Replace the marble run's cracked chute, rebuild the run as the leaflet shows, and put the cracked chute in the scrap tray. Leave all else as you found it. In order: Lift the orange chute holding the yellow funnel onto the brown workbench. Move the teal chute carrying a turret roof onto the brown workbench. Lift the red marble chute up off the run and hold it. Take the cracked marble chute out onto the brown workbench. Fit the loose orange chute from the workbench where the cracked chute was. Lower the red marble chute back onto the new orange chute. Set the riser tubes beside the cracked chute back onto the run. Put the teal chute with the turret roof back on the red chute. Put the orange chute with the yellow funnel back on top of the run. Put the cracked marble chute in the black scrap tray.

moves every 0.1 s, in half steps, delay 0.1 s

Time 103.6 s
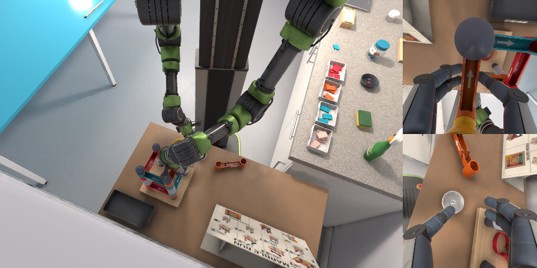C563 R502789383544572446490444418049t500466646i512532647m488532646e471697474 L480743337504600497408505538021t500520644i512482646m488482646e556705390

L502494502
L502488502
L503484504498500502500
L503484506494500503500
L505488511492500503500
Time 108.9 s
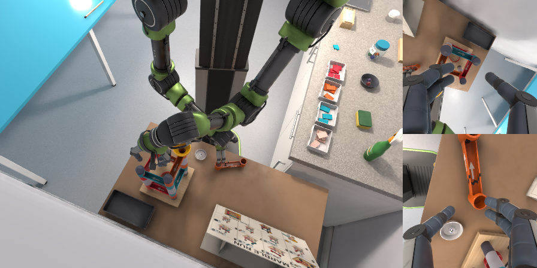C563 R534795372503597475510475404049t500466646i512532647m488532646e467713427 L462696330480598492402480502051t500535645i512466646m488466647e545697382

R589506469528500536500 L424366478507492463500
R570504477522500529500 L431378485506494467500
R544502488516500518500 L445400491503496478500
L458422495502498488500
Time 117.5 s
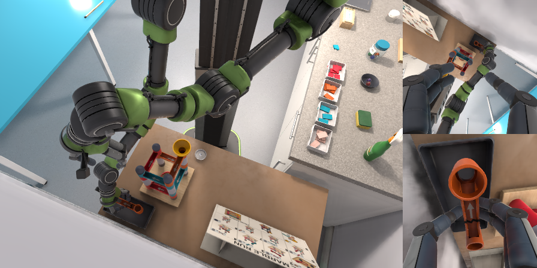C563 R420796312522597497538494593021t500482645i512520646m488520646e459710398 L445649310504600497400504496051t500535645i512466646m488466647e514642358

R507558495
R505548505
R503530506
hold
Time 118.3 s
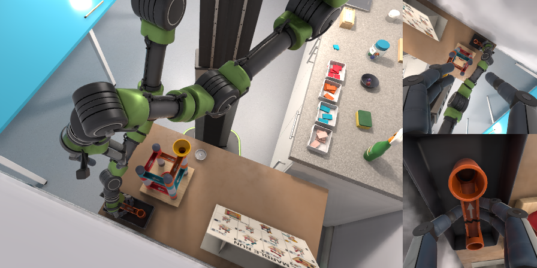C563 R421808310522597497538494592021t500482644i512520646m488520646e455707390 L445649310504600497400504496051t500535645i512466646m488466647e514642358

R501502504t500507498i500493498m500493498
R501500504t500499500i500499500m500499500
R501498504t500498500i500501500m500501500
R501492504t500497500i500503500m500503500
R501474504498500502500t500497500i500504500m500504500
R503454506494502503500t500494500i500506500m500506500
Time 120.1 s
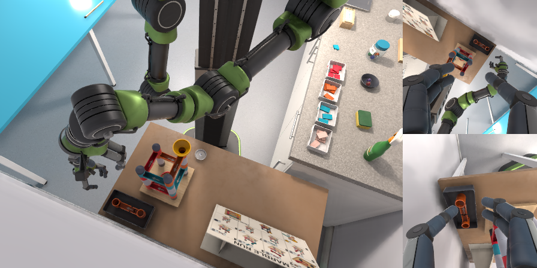C563 R394772335520597490539501592039t500471646i512527647m488527646e461712410 L444649309505600497400504496051t500535645i512466646m488466647e515642358

R491476541
R497486520504498499500
R499494508
hold
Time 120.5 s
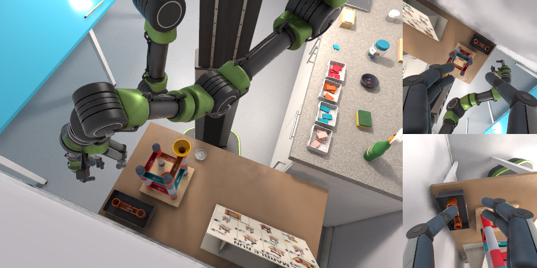C563 R392769342522597496538495592039t500471646i512527647m488527646e458711409 L445649310504600497400504496051t500535645i512466646m488466647e515642358

hold
hold
hold
hold
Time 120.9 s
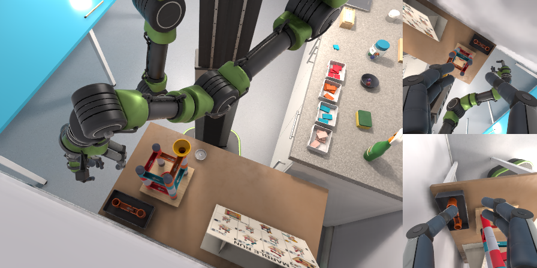C563 R392769342523597497538494593039t500471646i512527647m488527646e458711409 L445649310505600497400504496051t500535645i512466646m488466647e515642358

hold
hold
hold
hold
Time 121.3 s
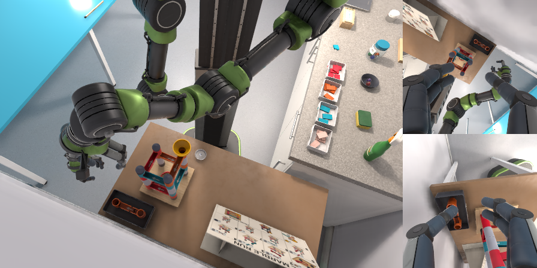C563 R392769342523597497538494593039t500471646i512527647m488527646e458711409 L445649310505600497400504496051t500535645i512466646m488466647e515642358

hold
hold
hold
hold
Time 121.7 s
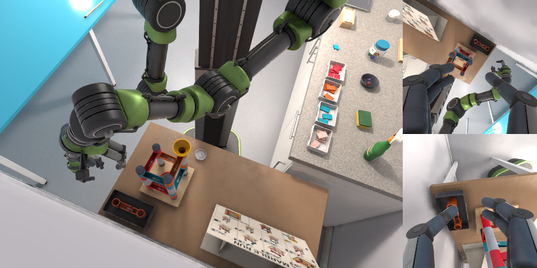C563 R392769342523597497538494593039t500471646i512527647m488527646e458711409 L445649310505600497400504496051t500535645i512466646m488466647e515642358

hold
hold
hold
hold
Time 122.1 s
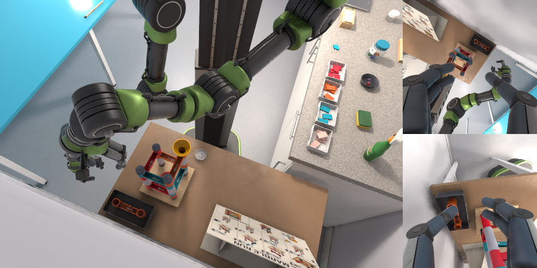C563 R392769342523597497538494593039t500471646i512527647m488527646e458711409 L445649310505600497400504496051t500535645i512466646m488466647e515642358

done
